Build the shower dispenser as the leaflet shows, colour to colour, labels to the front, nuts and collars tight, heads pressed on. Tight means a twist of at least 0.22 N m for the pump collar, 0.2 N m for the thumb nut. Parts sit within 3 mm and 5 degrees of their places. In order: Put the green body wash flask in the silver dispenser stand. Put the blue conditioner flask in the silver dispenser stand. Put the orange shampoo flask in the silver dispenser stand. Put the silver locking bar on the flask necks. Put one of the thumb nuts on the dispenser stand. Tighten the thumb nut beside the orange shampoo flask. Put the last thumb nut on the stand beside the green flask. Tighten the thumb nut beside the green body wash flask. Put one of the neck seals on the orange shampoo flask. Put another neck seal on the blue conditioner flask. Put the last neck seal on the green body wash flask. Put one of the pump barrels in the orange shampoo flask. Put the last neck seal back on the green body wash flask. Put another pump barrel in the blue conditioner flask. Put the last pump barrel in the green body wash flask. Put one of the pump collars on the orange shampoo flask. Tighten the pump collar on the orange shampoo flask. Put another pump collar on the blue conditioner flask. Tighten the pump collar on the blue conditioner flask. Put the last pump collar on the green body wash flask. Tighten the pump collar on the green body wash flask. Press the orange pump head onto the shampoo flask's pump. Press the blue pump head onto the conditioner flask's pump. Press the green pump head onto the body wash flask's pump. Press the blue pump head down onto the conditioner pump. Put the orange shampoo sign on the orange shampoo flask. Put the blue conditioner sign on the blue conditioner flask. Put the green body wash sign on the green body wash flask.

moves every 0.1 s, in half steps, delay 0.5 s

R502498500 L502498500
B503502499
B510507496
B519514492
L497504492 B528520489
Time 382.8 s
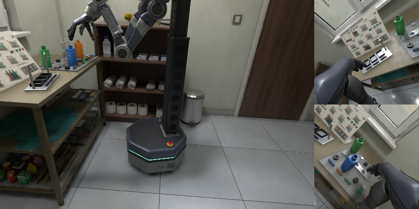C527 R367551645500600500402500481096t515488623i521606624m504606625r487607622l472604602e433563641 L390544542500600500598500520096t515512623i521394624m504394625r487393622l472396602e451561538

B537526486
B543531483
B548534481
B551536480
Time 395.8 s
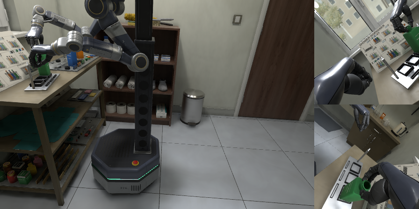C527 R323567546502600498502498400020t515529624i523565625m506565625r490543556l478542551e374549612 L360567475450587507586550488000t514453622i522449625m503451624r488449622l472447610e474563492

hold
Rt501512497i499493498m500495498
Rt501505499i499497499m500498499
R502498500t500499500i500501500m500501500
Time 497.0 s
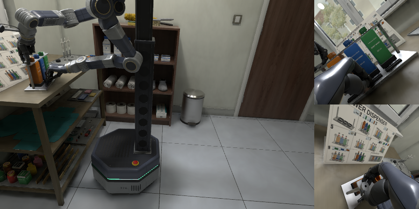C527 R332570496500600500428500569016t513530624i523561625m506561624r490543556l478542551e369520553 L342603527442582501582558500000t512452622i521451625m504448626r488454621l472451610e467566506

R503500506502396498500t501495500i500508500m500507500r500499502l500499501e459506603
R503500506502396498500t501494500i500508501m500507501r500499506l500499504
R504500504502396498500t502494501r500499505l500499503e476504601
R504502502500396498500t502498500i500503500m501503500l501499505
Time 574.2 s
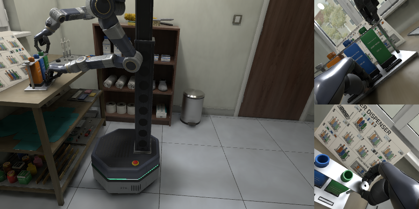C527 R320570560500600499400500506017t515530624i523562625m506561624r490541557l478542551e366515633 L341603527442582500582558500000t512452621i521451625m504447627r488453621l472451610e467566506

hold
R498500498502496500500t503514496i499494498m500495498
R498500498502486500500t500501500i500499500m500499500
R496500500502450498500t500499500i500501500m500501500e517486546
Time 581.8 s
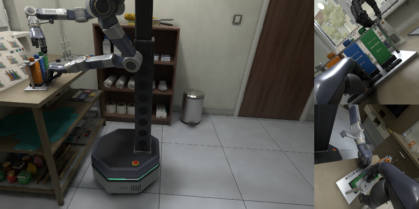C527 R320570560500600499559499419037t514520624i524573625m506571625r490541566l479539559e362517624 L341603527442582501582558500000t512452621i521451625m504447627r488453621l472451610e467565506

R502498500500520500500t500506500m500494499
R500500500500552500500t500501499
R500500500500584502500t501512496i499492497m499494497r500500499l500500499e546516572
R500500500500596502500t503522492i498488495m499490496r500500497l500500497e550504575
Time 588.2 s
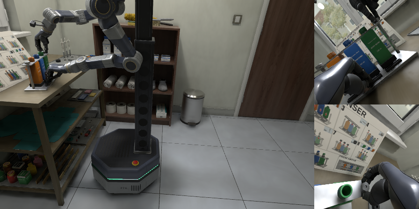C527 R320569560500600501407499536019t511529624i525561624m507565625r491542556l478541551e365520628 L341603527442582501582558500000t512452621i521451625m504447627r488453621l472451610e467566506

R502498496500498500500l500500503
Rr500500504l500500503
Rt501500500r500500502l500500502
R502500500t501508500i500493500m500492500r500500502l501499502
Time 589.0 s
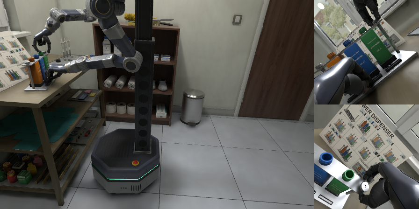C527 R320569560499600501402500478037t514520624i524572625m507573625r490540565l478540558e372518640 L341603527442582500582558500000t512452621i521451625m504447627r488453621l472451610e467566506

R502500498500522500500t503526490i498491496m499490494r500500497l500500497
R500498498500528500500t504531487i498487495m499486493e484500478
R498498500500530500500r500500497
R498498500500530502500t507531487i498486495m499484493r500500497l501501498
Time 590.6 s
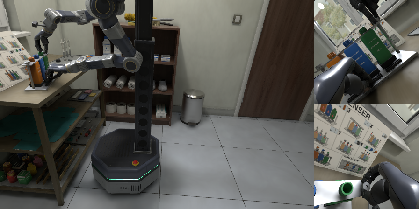C527 R320570559500600500410500543015t511531623i524558624m505564625r490541557l479540552e363522624 L341603527442582501582558500000t512452621i521451625m504447627r488453621l472451610e467565506

R500498504502500500500t506516495i499494498m499491497r500501500
R503498506502496500500t499502499i500498499m499499500r501500500l500499500
R503498506500480500500t499499500i500500499m499502500l500499500e506488523
R503498506500454500500t499498500i500501500m499503500r500499500
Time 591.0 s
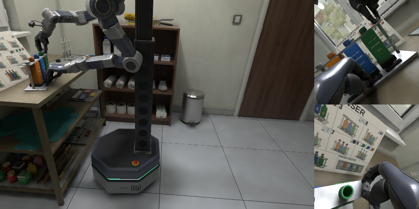C527 R320570559500600500413500549016t512531624i523560624m506564625r490542556l478541551e363522622 L341603527442582501582558500000t512452621i521451625m504447627r488453621l472451610e467565506

R502498504500434500500t499498500i500503500m500504500
R502498502500428500500t500494499i500507500m500507500r500499502l501500501e535486567
R504498500500426500500t502491500i500511500m501507500r500500504l501500503
R504498500500426500500t503494500m501504500r500499504l501499503e536482555
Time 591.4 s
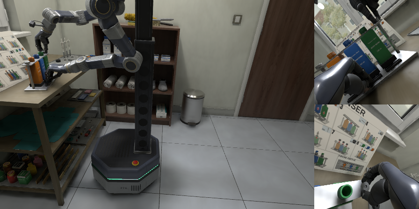C527 R320570560500600500409500542019t512529624i524561624m506564625r490542556l478541551e363521625 L341603527442582501582558500000t512452621i521451625m504447627r488453621l472451610e467566506

R502498500500440500500i499505501r500499506l500498506
R500498500498468502500l500499504
Rt501501500r500500504l500500503
Rt501501501r500500502l501500502
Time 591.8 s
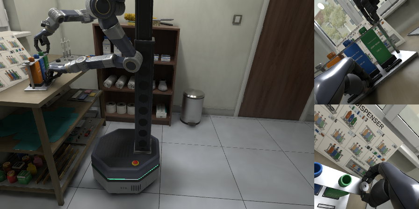C527 R320570560500600501400500492032t512523623i524568625m506571625r490541558l478541552e370519638 L341603527442582500582558500000t512452621i521451625m504447627r488453621l472451610e467566506

Rr500500502
R502498498t501506500i500492500m500493500
R504498496t500512500i500488500m500489500l500500501
R503498494500504498500t500512500i500488500m500488500
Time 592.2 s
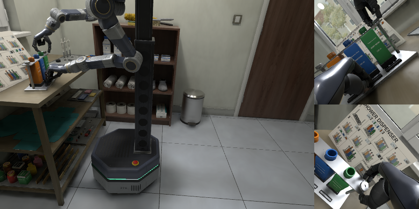C527 R320569560499600500406499465037t514520624i523573625m506572625r490540564l478539558e374517643 L341603527442582500582558500000t512452621i521451625m504447627r488453621l472451610e467566506

R504498496500508498500t501507499i500497499m500498499
R502498498500512500500t502518494i499494497m499493496r500500497l500500498
R502498498502518502500t504529488i498489495m499488493
R500496498500524502500t504530487i498486495m499485493l501500497
R500496498500528500500t504530487i498485495m500484493r500500497l501501497e486500483
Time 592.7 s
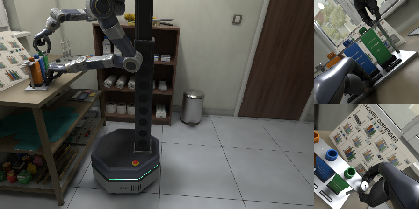C527 R321569560499600500406499465022t515528624i524564626m506565625r490540566l479539559e374517643 L341603527442582500582558500000t512452621i521451625m504447627r488453621l472451610e467566506

R498496498500528500500
R498498498500528500500t506530487m499483493r500500497l500500498
R500498500500528502500i497487495r500500497l500500498
R500496500502528502500
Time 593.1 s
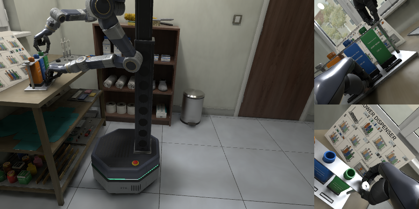C527 R321569560500600500403500476017t514532624i524562625m506564624r490540563l479539558e372518640 L341603527442582500582558500000t512452621i521451625m504447627r488453621l472451610e467566506

R498496500502528500500t510529488i497488496m500484494r499501497l500501498e483500476
R498498502500528500500
R498498504500528500500t512528488i498490496m500485493l500501498
R500498502500528500500t513526489i498491496m500485493r500501499
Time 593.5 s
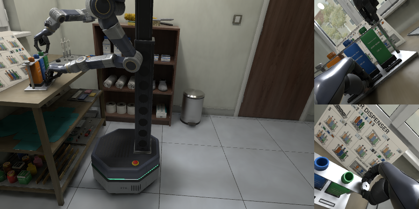C527 R321569560500600500400500497015t511532624i524560624m506564625r491540560l479540555e369519636 L341603527442582500582558500000t512452621i521451625m504447627r488453621l472451610e467566506

R500498502502528500500t513525491i498492497m500486494l500501499e485498473
R500498502502530500500t514524491r500501499l500501499
R500498502500530500500t514525491r500501499
R500498502500528500500
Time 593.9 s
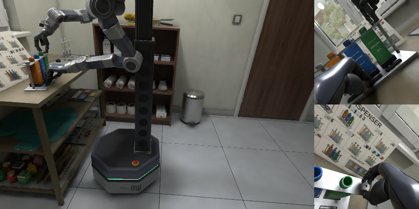C527 R321569559500600500401500517015t509532623i524560625m506564625r490541557l479541552e366520631 L341603527442582501582558500000t512452621i521451625m504447627r488453621l472451610e467566506

R500496502500522500500t516525491r500501499
R500496496500512500500i497489497m499491496
Rt515524491i497489496
Rt515524491
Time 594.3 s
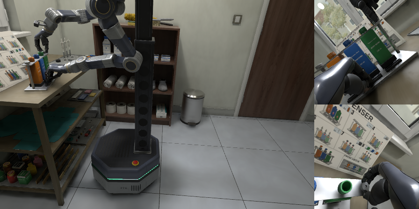C527 R320569560500600500407500537016t509531623i524560624m507564625r490542556l478542551e364521625 L341603527442582501582558500000t512452621i521451625m504447627r488453621l472451610e467565506

hold
Rt507526490e502510498
Rt507528488i498488495m500489495e512542495
Rt506529488i498487495e519564486
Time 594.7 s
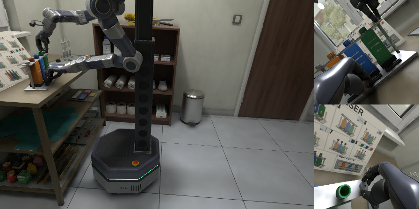C527 R321569560500600500413500549016t511531624i524562625m506561624r490543555l478542551e363522623 L341603527442582500582558500000t512452621i521451625m504447627r488453621l472451610e467565506

Re522568482
Rt506530487m499488494e526568477
Re527566473
Re529560469
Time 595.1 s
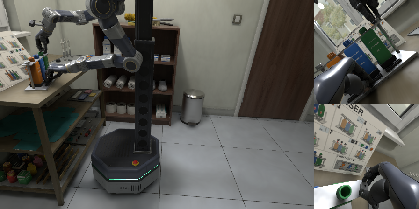C527 R320569560500600500413500549017t517530624i523562625m506562624r490543555l478542551e364526622 L341603527442582500582558500000t512452621i521451625m504447627r488453621l472451610e467566506

Re527552469
Rt506530487i497486495
hold
hold
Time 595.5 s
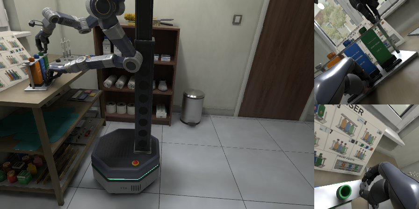C527 R320569560500600500413500549016t517531624i524562625m506562624r490543555l478542551e369540617 L341603527442582500582558500000t512452621i521451625m504447627r488453621l472451610e467566506

R498498498t504519494i499491497m500492497
R498494498t501503499i500498499m500499499
R500476502t500499500i500501500m500501500
R503458510t501498500i500503500m500503500
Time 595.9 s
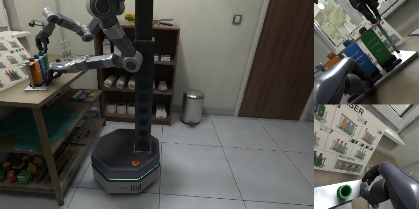C527 R320569560500600500413500549016t516531624i523562625m505562624r490543555l478542551e373547613 L341603527442582500582558500000t512452621i521451625m504447627r488453621l472451610e467566506

R510464539500498500500t500497499i500504500m500504500
R516484573500496500500t499490500i500510500m500510500r500499502l500499501
R516502595500494500500m501508500r500498506l501498505
R515514603500494500500i500506501m501506501r500499505l500498504e566524577
R513522603500494500500m501503501r500499507l501498506e574522573
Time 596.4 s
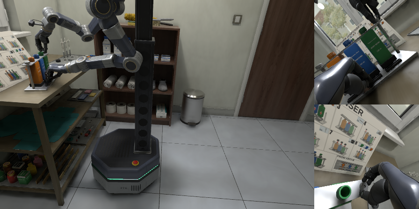C527 R320566561500600500413500549017t516530624i523562625m505562624r490543555l478542551e371545613 L341603527442582501582558500000t512452621i521451625m504447627r488453621l472451610e467565506

R513522601500494500500i500501500e581522562
R513520603502494500500r500499504l501500504e586520553
R515520605502494500500r500500502l500500502e589518545
R515524605500494500500e590518535
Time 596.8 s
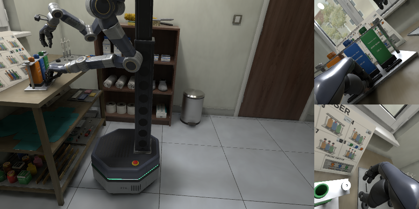C527 R323564577500600500411500547036t516521624i523572625m506572624r490541559l478540554e382549628 L341603527442582500582558500000t512452621i521451625m504447627r488453621l472451610e467566506

R513524605500496500500r500500501e587514525
R515524605500496500500e581510520
R517524605500494500500e576506514
R519522605500494500500e568502511
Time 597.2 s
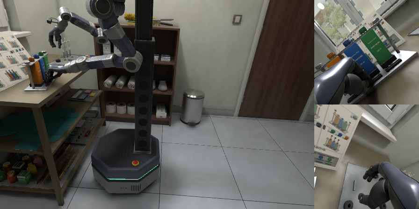C527 R325569601500600501409500542039t515520624i523573625m506574625r490540565l479539559e401554640 L341603527442582500582558500000t512452621i521451625m504447627r488453621l472451610e467566506

R519518603502494500500e559498508
R517518605502494502500e549494509
R513518607500496502500e540488514
R513520607500496500500
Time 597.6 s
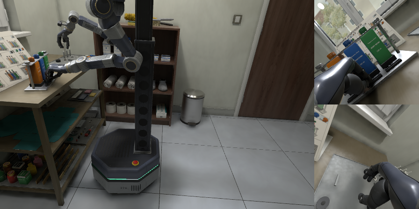C527 R328574624500600500408500539039t515520624i523574625m506574625r490540566l479539559e419556645 L341603527442582500582558500000t512452621i521451625m504447627r488453621l472451610e467566506

R515520607500494500500
R515522605502494500500
R515522605502494502500
R515520605500494502500e502474522
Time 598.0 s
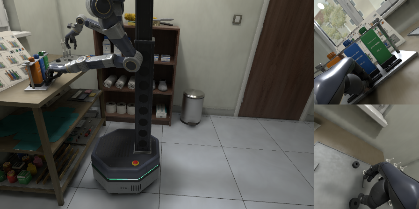C527 R332579648500600500406500534039t515520624i523574625m506574625r490540566l479539559e431555647 L341603527442582500582558500000t512452621i521451625m504447627r488453621l472451610e467566506

R515518603500496500500e497470524
R514516593502496500500e488476521
R510512577502494502500e484480518
R508508557500494502500
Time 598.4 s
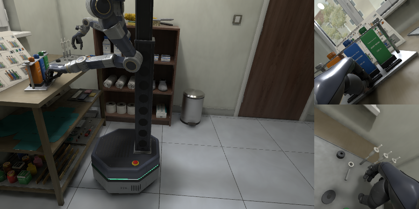C527 R334584669500600500405500531039t515520624i523574625m506574625r490540566l479539559e433552649 L341603527442582500582558500000t512452621i521451625m504447627r488453621l472451610e467566506

R508504539
R504502518502498500500
R502498504
hold
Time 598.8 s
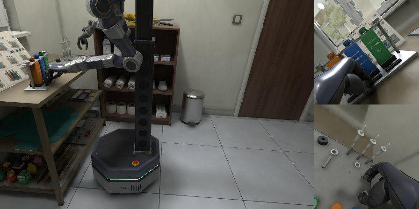C527 R338589694500600500403500526039t515520624i523574625m506574625r490540566l479539559e431546655 L341603527442582500582558500000t512452621i521451625m504447627r488453621l472451610e467566506

R502498498
hold
hold
hold
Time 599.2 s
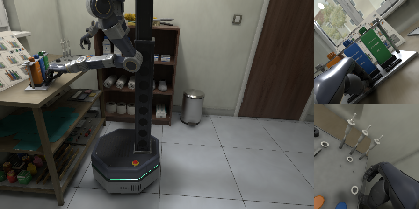C527 R338590702500600500403500523039t515520624i523574625m506574625r490540566l479539559e430544656 L341603527442582500582558500000t512452621i521451625m504447627r488453621l472451610e467566506

R502498496
hold
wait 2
R502516498
R504536496
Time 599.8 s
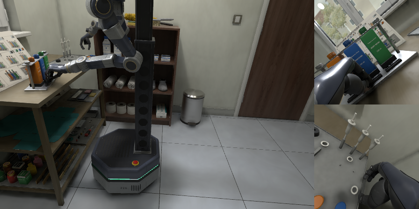C527 R338590701500600500403500523039t515520624i523574625m506574625r490540566l479539559e430544656 L341603527442582500582558500000t512452621i521451625m504447627r488453621l472451610e467566506

R504544496
R504544496
R502536496
R500526496
R500516498
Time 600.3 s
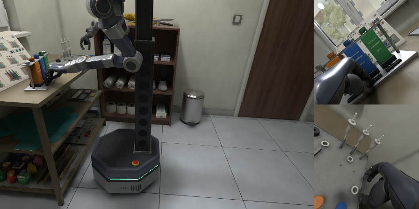C527 R339593701500600500403500524039t515520624i523574625m506574625r490540566l479539559e430546655 L341603527442582500582558500000t512452621i521451625m504447627r488453621l472451610e467566506

R502514498
hold
hold
hold
